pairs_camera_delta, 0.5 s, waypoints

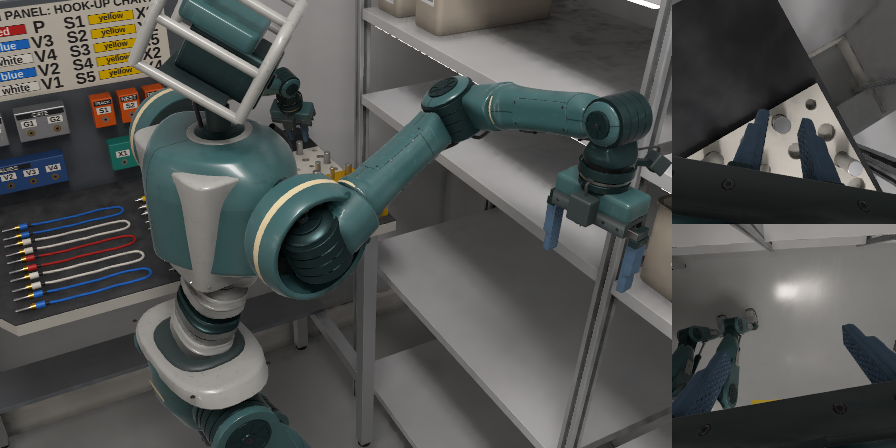R 341 50 976, 1 84 54, 59 43 -68, 110. L -103 -245 1992, 13 54 83, 96 14 -24, 30. Base. Camera 936, -1 -84 -54

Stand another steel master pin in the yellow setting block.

R: position x=+0 y=+0 z=+0 | L: position x=+2 y=+24 z=+15 rotation rx=+0.0 ry=-0.1 rz=+0.1 | base forward=+0 left=+0 turn_left=+0.0
